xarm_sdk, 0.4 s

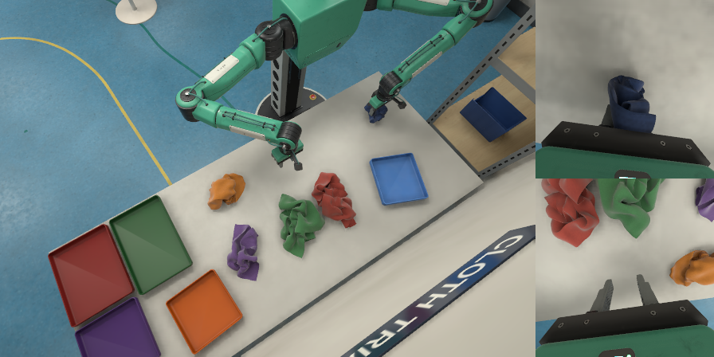R 481 -425 970, 0 0 -100, 0 -100 0, 44. L 435 115 827, -1 0 -100, 5 -100 0, 24. Base. Camera 846 -719 2015, -31 17 -94, 52 85 -1
right.set_servo_cartesian([481.0, -425.0, 970.4, -179.9, -0.1, 0.1])
right.set_gripper_position(338)
left.set_servo_cartesian([435.4, 115.1, 827.2, -179.9, 0.4, 3.2])
left.set_gripper_position(187)
base.move(0.0, 0.0, 0.0)

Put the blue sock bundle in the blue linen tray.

right.set_servo_cartesian([481.1, -424.9, 970.5, -179.9, 0.0, 0.1])
left.set_servo_cartesian([468.6, 103.4, 861.9, -180.0, 0.1, 0.1])
left.set_gripper_position(176)
base.move(0.1, 0.0, 0.0)
